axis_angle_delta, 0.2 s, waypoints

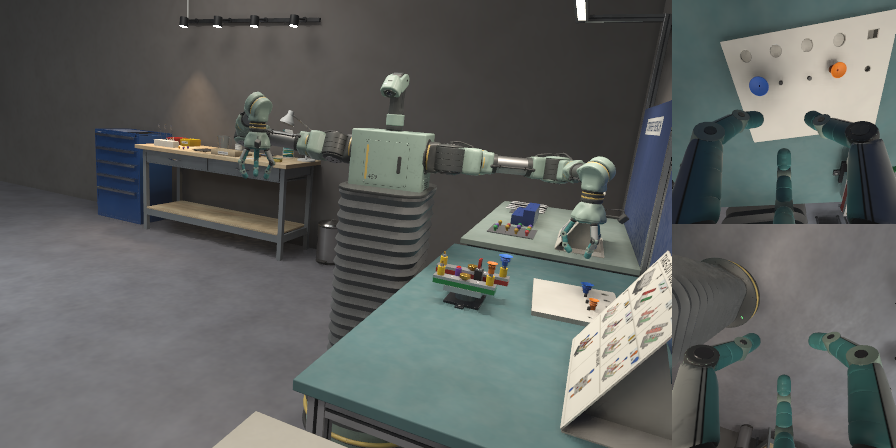R 283 -420 271, 0 0 -100, 1 -100 0, 63, tips 0 -39 147, 34 20 147, -34 20 147. L 207 664 155, 0 0 -100, 94 33 0, 53, tips 0 35 147, 30 -18 146, -30 -17 146. Base. Camera 1818 453 513, -92 -33 -23, -36 93 7

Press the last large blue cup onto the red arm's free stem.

right position: 0.0 0.0 0.0; rotation: 0.93 0.33 -0.14 0.1; gripper: 6.2; thumb: 0.0 -0.1 0.0; index: 0.0 0.0 0.0; middle: 0.0 0.0 0.0
left position: -3.6 3.3 -4.1; rotation: 0.09 0.11 0.99 3.5; gripper: 5.3; index: 0.0 0.0 0.0; middle: 0.0 0.0 0.0
base: 0.0 0.0 0.0
